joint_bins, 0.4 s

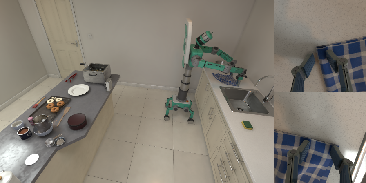R joints 87 13 75 49 -85 -72 39, 690 -181 14, 9 0 -100, -6 -100 0, 47. L joints 91 5 64 50 -82 -62 46, 694 95 17, 21 0 -98, 0 -100 0, 27. Torso joints 401. Base. Camera -424 -2171 1107, -15 80 -58, 98 19 1

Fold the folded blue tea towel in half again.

127 121 128 118 130 127 125 69 127 124 128 123 129 127 127 33 128 128 128 128
